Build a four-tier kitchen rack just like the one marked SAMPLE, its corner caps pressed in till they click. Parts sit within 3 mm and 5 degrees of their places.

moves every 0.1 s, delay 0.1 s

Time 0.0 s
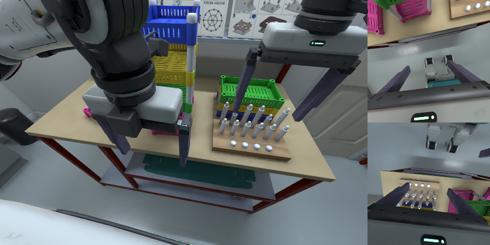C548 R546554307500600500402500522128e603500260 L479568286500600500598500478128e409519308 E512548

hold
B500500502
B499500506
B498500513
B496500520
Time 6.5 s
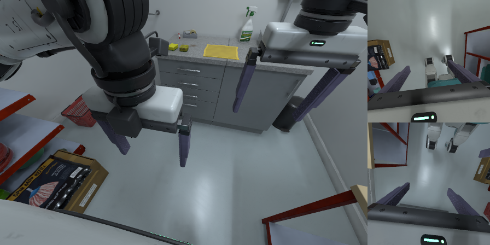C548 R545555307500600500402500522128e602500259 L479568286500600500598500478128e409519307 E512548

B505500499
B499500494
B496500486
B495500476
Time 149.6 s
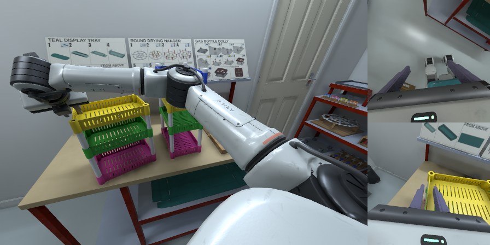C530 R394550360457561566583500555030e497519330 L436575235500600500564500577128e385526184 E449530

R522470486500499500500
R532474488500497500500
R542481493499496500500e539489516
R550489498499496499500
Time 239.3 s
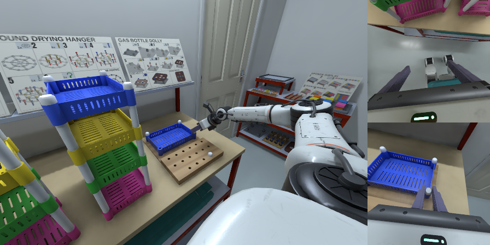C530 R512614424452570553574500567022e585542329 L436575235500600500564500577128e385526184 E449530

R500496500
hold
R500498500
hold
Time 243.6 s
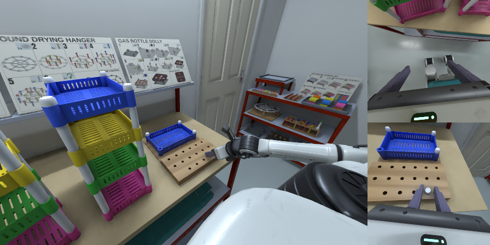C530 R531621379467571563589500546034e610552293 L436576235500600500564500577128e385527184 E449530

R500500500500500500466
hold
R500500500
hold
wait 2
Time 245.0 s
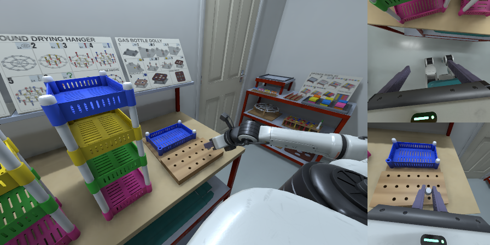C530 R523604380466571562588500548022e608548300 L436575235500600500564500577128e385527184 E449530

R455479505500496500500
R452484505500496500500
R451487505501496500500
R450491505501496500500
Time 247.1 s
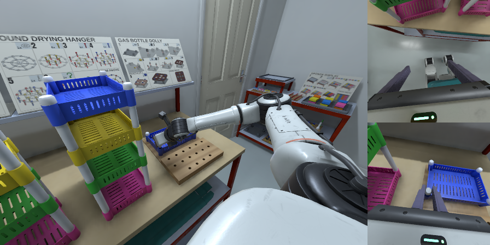C530 R464610387457571556579500561022e565541340 L436576235500600500564500577128e385527184 E449530

R500508499
R500510499
R500511500
R500511500
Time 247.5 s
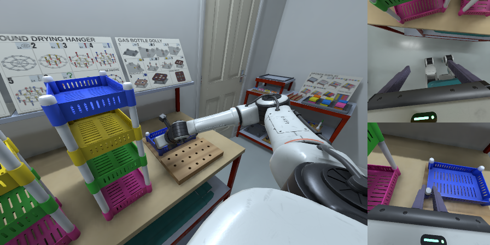C530 R464614387456570556579500561022e564542341 L436576235500600500564500577128e385527184 E449530

R501513500
R501516500
hold
hold
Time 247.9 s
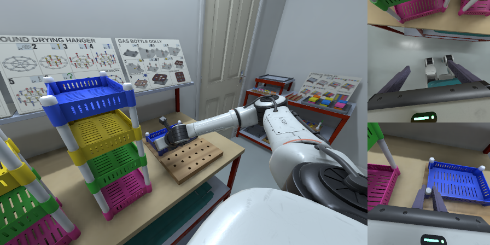C530 R464615388456569558579500561022e563543341 L436576236500600500564500577128e385527185 E449530

R501512500
R501507501
R501503501
R501499501
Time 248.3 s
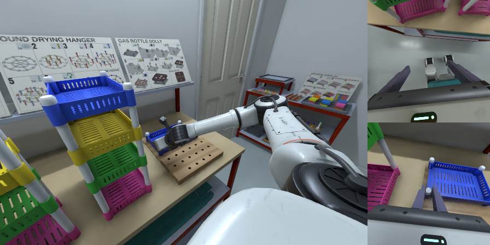C530 R464614387456570557579500561022e564542341 L436576235500600500564500577128e385527184 E449530

R500496501
R500495501
R500496500
hold
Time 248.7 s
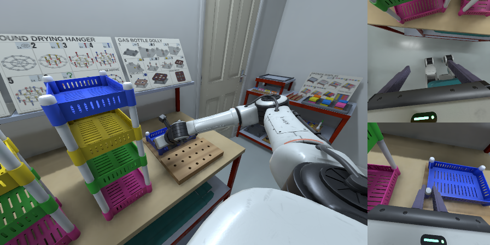C530 R464613387457571556579500561022e564542340 L436575235500600500564500577128e385527184 E449530

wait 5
R500499501
hold
hold
hold
R499501499
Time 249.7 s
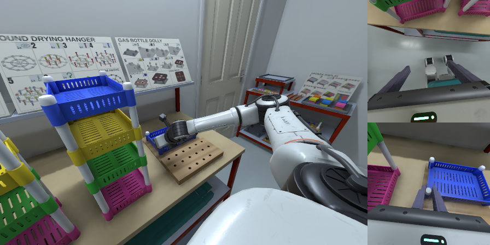C530 R464613387457571556579501561022e564542340 L436576235500600500564500577128e385527184 E449530

R499502499e497497502
R500503500
R500502500500500500514
R501502500500500500512
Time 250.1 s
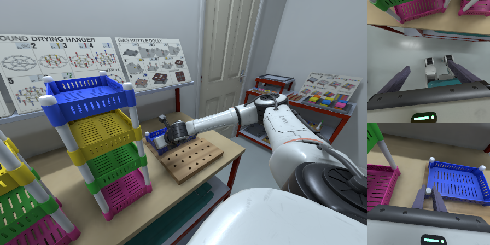C530 R464614387457571556579500561022e563541341 L436576235500600500564500577128e385527184 E449530

hold
hold
R501499499
R504491494
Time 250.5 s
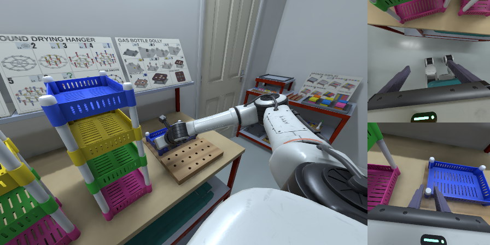C530 R464614387457571556579500561034e564541341 L436576235500600500564500577128e385527184 E449530

R508482490
R512477489
R516476492
R520478501
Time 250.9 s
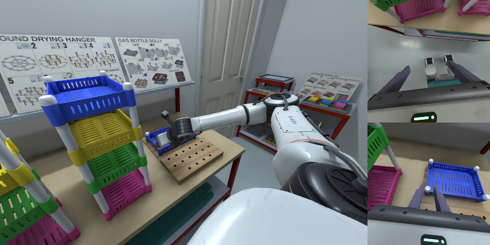C530 R469605383457570556579500561034e571540338 L436576235500600500564500577128e385527184 E449530

R525483511499500499500
R528491523
R529497533500500500496
R530503540500500500500
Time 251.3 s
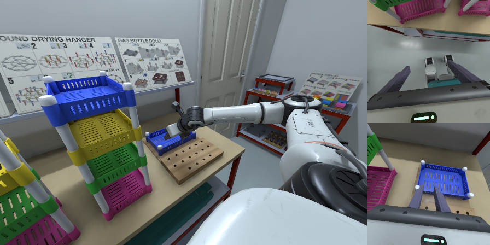C530 R481600392457571556579500561034e581541332 L436576235500600500564500577128e385527184 E449530

R529507542
R527510542500500500506
R527511542
R526513543500500499500
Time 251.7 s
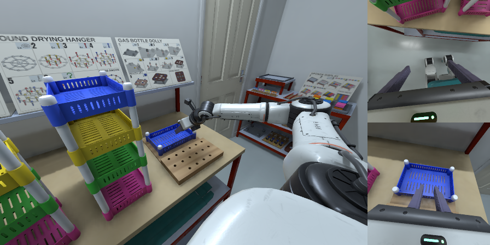C530 R493604410457571555579501561034e583541331 L436576235500600500564500577128e385527184 E449530

R524516543
R522515542
R520513539
R516510531
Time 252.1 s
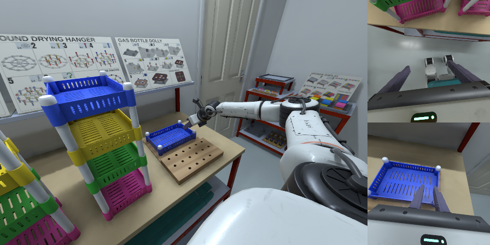C530 R504611430457572555579500561030e577542334 L436576235500600500564500577128e385527184 E449530

R511507521e487498507 Le500501500
R505503511
hold
hold
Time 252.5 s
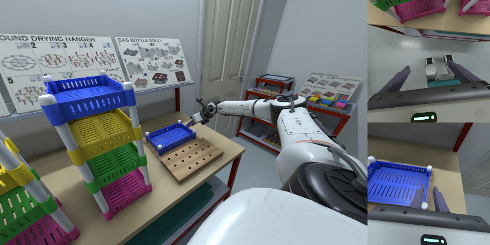C530 R506612434457572555579500561030e573541336 L436575235500600500564500577128e385527184 E449530

hold
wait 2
R500501500
hold
R500501500
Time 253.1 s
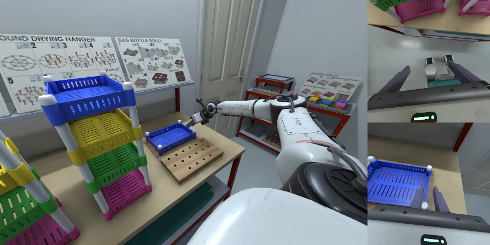C530 R506612434458572555579500561030e573541336 L436575235500600500564500577128e385527184 E449530

hold
hold
R494509507
R489517513
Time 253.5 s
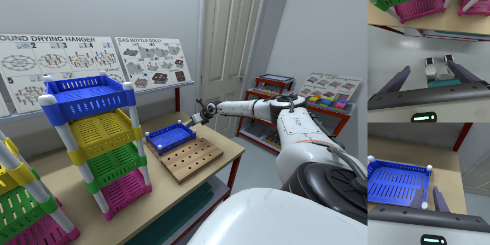C530 R505614436457572555579500561030e571542338 L436575235500600500564500577128e385527184 E449530

R487520515
R488519515
R490517513
R492514511
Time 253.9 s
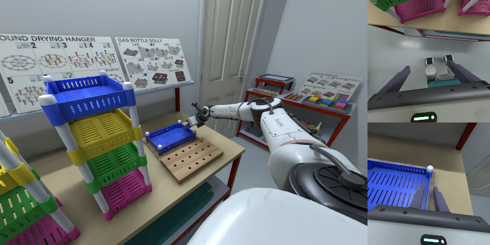C530 R500622442457572555579500561030e560546342 L436575235500600500564500577128e385527184 E449530

R495508507
hold
hold
R500500500500500500470
hold
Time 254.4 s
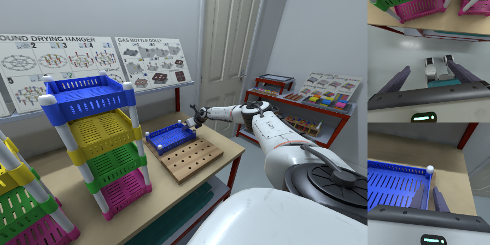C530 R499624444457572555579500561030e556548342 L436575235500600500564500577128e385527184 E449530

hold
hold
hold
hold
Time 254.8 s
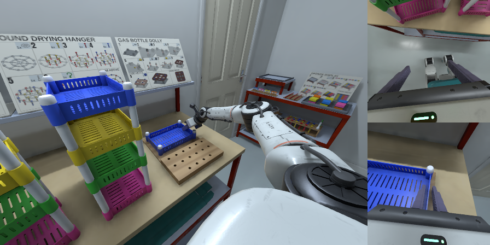C530 R499624444457572555579500561002e556548342 L436575235500600500564500577128e385527184 E449530

R500498500
R500490499
R500480499
R500473500
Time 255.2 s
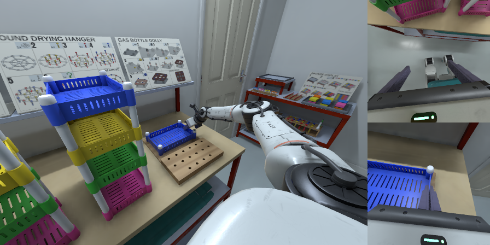C530 R499620443458572555579499561003e558546342 L436575235500600500564500577128e385527184 E449530

R499472500499501501500
R500483500
R500494500
hold
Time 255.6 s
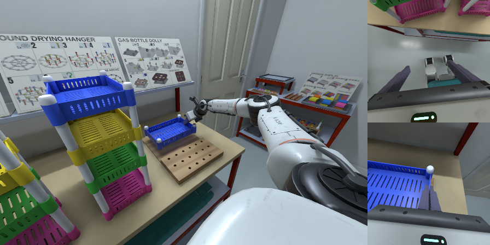C530 R499613444458572555579500561003e559543342 L436575235500600500564500577128e385527184 E449530

hold
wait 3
R499498499
hold
hold
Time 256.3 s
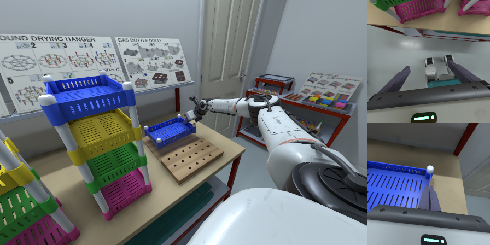C530 R499612443458572555579500561003e559543342 L436575235500600500564500577128e385527184 E449530

hold
R502492491499496501500
R503484482499491501500
R505476472500487501500
R506472465500484501500
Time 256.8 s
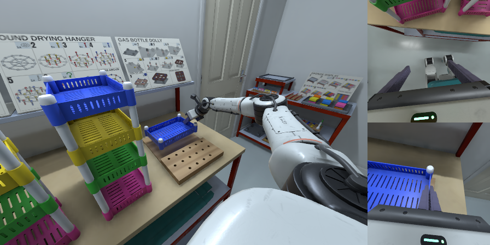C530 R499608438453572551574500568003e568541339 L436575235500600500564500577128e385527184 E449530

R506468461499482501500
R506467459499482501500
R506468458499482501500
R506468458499482501500
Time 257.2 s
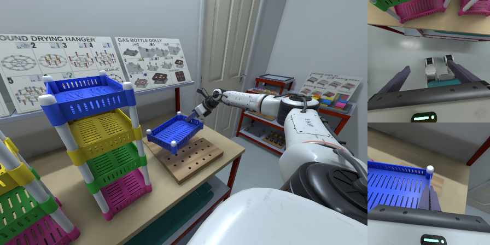C530 R503592419440572536550499586003e582541331 L436575235500600500564500577128e385527184 E449530

R506466458499483501500
R506465457499484500500
R504464456498485500500
R502464456498487500500
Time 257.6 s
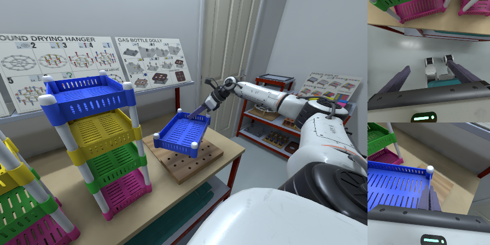C530 R505579403434572522531499595003e590542325 L436575235500600500564500577128e385527184 E449530

R500467458499490500500
R498470460499493501500e507505492
R496476468498495501500e503507496
R496483478498497500500e501503499
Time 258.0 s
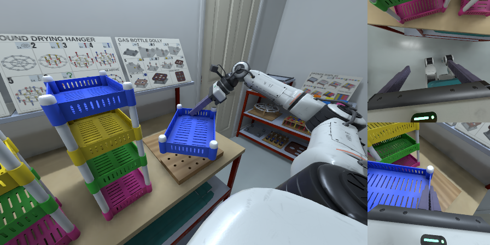C530 R505565386431571513518499598003e594544321 L436575235500600500564500577128e385527184 E449530

R498491488
R499497495499499500500
hold
R500500500
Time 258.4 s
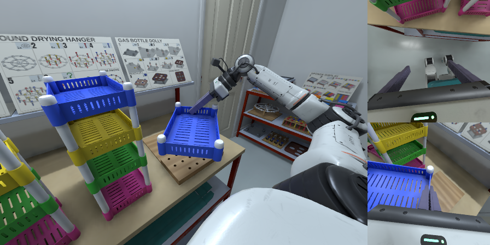C530 R504562381431572511515500599003e594544321 L436576235500600500564500577128e385527184 E449530

R500500500 B499500501
B491500506
B476500516
B461499527
